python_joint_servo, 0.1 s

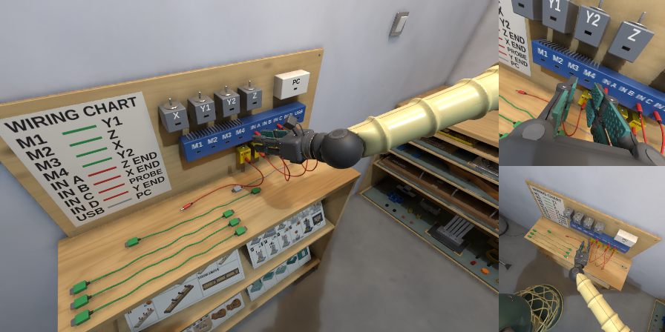R joints 135 63 35 137 11 47 101, 709 -240 1026, 91 22 -35, 24 -97 2, 27. Torso joints 580. Camera 277 96 1387, 64 -43 -64, -55 -84 1
arm.servo_j([2.352, 1.093, 0.620, 2.394, 0.194, 0.826, 1.766])
arm.gripper.move(0.027)
torso.move(0.580)

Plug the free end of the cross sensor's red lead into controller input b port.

arm.servo_j([2.324, 1.061, 0.633, 2.359, 0.174, 0.675, 1.746])
